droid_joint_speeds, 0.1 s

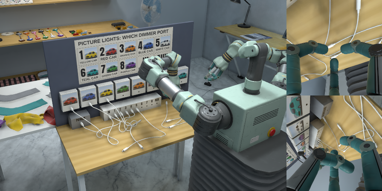R joints 106 64 -92 115 -98 71 34, 510 -224 212, 39 48 -79, -92 14 -37, 31, tips 0 28 102, 19 11 147, -18 10 146. L joints 107 12 -107 82 -100 96 -55, 531 27 126, -1 1 -100, -2 -100 -1, 28, tips 0 22 133, 19 -11 132, -19 -11 132. Torso joints 280. Base. Camera -650 927 924, 76 -46 -47, -51 -86 0

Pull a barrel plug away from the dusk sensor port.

[0.00, 0.00, 0.00, 0.00, 0.00, 0.00, 0.01, 0.78, 0.000, 0.000, 0.000, 0.000, 0.000, 0.000, 0.000, 0.000, 0.000, -0.27, -0.45, -0.07, -0.57, -0.03, -0.16, -0.57, 0.80, 0.000, 0.000, 0.000, 0.000, 0.000, 0.000, 0.000, 0.000, 0.000, 0.000, 0.000, 0.000, 0.00]
